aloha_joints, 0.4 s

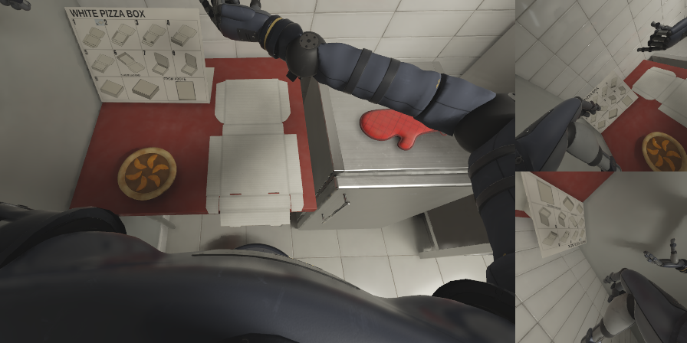R joints 71 17 -84 93 -31 -15 -8, 614 163 1296, 88 40 27, -35 91 -24, 72, tips 15 -12 123, 15 105 124, 6 44 74, -10 40 66, -21 39 59. L joints 2 73 48 121 84 -107 19, 367 454 1351, 0 0 -100, -100 0 0, 96, tips 15 12 123, 21 -106 124, 4 -106 125, -13 -107 122, -28 -104 102. Torso joints 885. Base. Head 11 66. Camera 109 11 1573, 40 7 -91, 18 -98 0
[0.033, 1.268, 0.838, 2.114, 1.459, -1.869, 0.324, 1.00, 0.015, 0.012, 0.123, 0.021, -0.106, 0.124, 0.004, -0.106, 0.125, -0.013, -0.107, 0.122, -0.028, -0.104, 0.102, 1.245, 0.298, -1.473, 1.621, -0.538, -0.254, -0.140, 0.75, 0.015, -0.012, 0.123, 0.015, 0.105, 0.124, 0.006, 0.044, 0.074, -0.010, 0.040, 0.066, -0.021, 0.039, 0.059, 0.885, 0.000, 0.000, 0.000, 0.185, 1.150]

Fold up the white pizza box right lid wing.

[0.033, 1.269, 0.839, 2.115, 1.460, -1.869, 0.325, 1.00, 0.015, 0.012, 0.123, 0.021, -0.106, 0.124, 0.004, -0.106, 0.125, -0.013, -0.107, 0.122, -0.028, -0.104, 0.102, 1.133, 0.268, -1.467, 1.609, -0.135, -0.638, 0.442, 0.75, 0.015, -0.012, 0.123, 0.015, 0.106, 0.124, 0.006, 0.044, 0.074, -0.010, 0.040, 0.066, -0.021, 0.039, 0.059, 0.885, 0.000, 0.000, 0.000, 0.186, 1.150]
